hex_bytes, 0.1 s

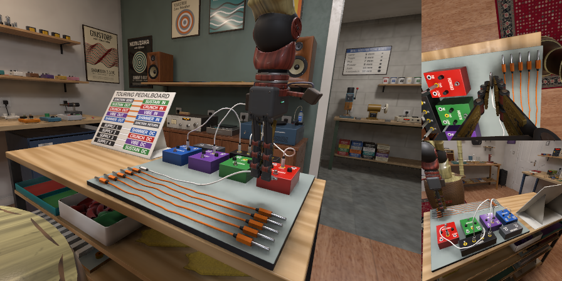R 123 153 450, 2 100 9, -61 8 -79, 9. Camera 253, 1 20 98, 100 -4 0

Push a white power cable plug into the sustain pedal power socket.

7327CC7CF8B07818E0F6A
